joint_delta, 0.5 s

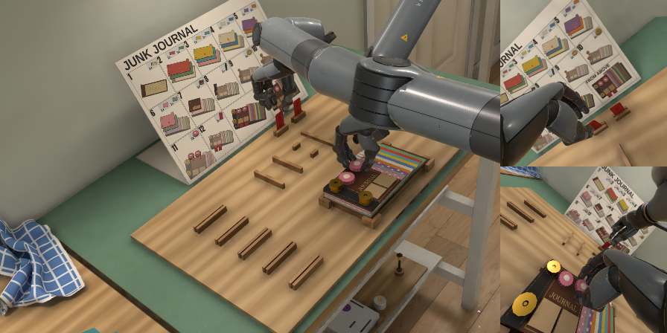R joints 119 32 -110 102 -102 64 -70, 494 43 870, 1 0 -100, 98 -21 1, 21, tips 17 29 123, 25 67 124, 6 65 124, -13 42 58. L joints 95 20 -92 39 -92 50 -146, 733 -67 890, 0 0 -100, -98 19 0, 23, tips 17 -27 123, 25 -67 125, 6 -67 125, -13 -40 67. Torso joints 555. Base. Camera 117 865 1581, 49 -63 -61, -84 -52 -14

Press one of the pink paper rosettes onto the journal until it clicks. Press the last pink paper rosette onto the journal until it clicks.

R497496498499497498505485t501505499i500496499m500499499r500500500 L500500500500500500500499t500500500i500500500m500500500r500500501 B500500500
